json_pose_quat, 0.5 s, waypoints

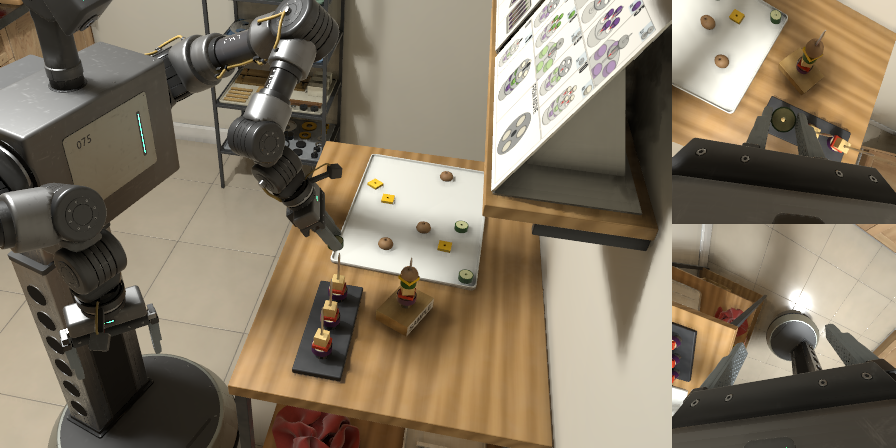R 402 -309 224, 0 0 -100, -57 -82 0, 110. L 538 164 181, 47 28 -84, 50 -87 0, 33. Base. Camera 1005 -741 1053, -35 69 -63, 88 48 3
{"right": {"position": [0.402, -0.309, 0.224], "rotation": [0.000, -0.954, 0.300, 0.000], "gripper": 0.110}, "left": {"position": [0.538, 0.164, 0.181], "rotation": [0.075, -0.926, -0.247, -0.275], "gripper": 0.033}, "base": [0.000, 0.000, 0.000]}

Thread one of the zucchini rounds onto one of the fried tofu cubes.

{"left": {"position": [0.561, 0.039, 0.183], "rotation": [0.050, -0.945, -0.163, -0.279], "gripper": 0.000}}
